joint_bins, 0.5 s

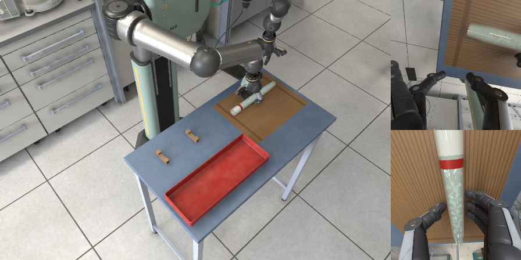R joints 88 -11 -110 87 -61 -2 7, 395 176 24, -1 16 -99, -100 -1 0, 37, tips 0 -28 144, 23 27 146, 0 27 146, -23 27 146. L joints 110 79 -129 140 -74 -13 -114, 305 344 67, 0 0 -100, 15 -99 0, 39, tips 0 29 145, 23 -103 129, 0 -27 147, -23 -102 129. Torso joints 784. Base. Camera 987 -681 1112, -46 40 -80, 65 76 0

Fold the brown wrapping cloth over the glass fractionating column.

131 129 131 131 126 129 130 86 128 128 128 128 129 128 128 129 128 128 128 128 128 128 128 128 128 128 128 79 128 128 128 128 128 128 128 128 128 128 128 128 128 128 128 128
